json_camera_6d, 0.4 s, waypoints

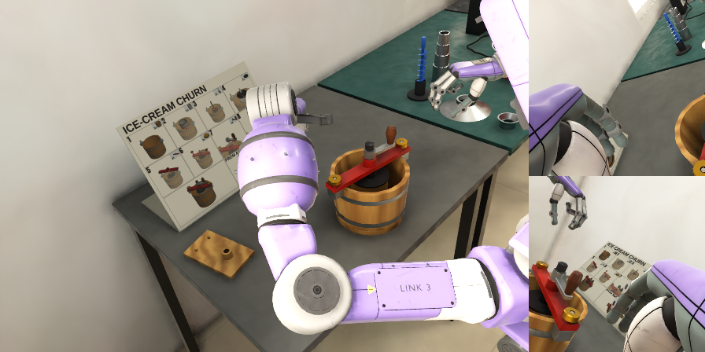R 420 -158 1035, -39 78 50, -92 -38 -12, 32, tips 14 23 125, 24 70 125, 6 70 126, -10 40 66. L 70 -68 904, 17 62 76, -10 78 -62, 34, tips 15 -22 125, 24 -71 125, 6 -71 125, -10 -40 66. Base. Camera 1557, -14 -78 -61
{"right": {"position": [0.420, -0.158, 1.035], "rotation": [-0.099, 0.499, -0.861, -0.917, -0.383, -0.116], "gripper": 0.032, "thumb": [0.014, 0.023, 0.125], "index": [0.024, 0.070, 0.125], "middle": [0.006, 0.070, 0.126], "ring": [-0.010, 0.040, 0.066]}, "left": {"position": [0.070, -0.068, 0.904], "rotation": [0.981, -0.032, -0.192, -0.096, 0.780, -0.618], "gripper": 0.034, "thumb": [0.015, -0.022, 0.125], "index": [0.024, -0.071, 0.125], "middle": [0.006, -0.071, 0.125], "ring": [-0.010, -0.040, 0.066]}, "base": [0.000, 0.000, 0.000]}

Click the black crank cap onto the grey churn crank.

{"right": {"position": [0.419, -0.158, 1.035], "rotation": [-0.099, 0.499, -0.861, -0.917, -0.382, -0.116], "gripper": 0.032, "thumb": [0.015, 0.022, 0.124], "index": [0.024, 0.070, 0.125], "middle": [0.006, 0.070, 0.126], "ring": [-0.010, 0.040, 0.066]}, "left": {"position": [0.044, -0.060, 0.897], "rotation": [0.976, -0.009, -0.218, -0.123, 0.802, -0.584], "gripper": 0.034, "thumb": [0.015, -0.022, 0.124], "index": [0.024, -0.071, 0.125], "middle": [0.006, -0.071, 0.125], "ring": [-0.010, -0.041, 0.065]}, "base": [0.001, 0.000, 0.000]}
